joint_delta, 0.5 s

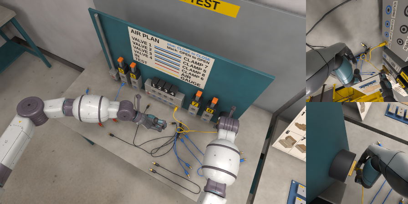R joints 110 41 -75 52 69 -80 107, 978 -462 872, 25 49 -84, 2 -87 -50, 0, tips 19 45 133, 27 70 137, 9 56 79. L joints 112 25 -92 86 104 -35 151, 830 -197 926, 21 -98 -3, 0 -3 100, 8, tips 24 -38 134, 26 -79 136, 8 -55 93. Torso joints 376. Base. Camera 468 -346 1949, 40 25 -88, 49 -87 -3

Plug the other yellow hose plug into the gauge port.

R502490501484501502491500t508518490i505481487m500500500 L499499501498501499498501t499500499i500500500m500500500 B500500500
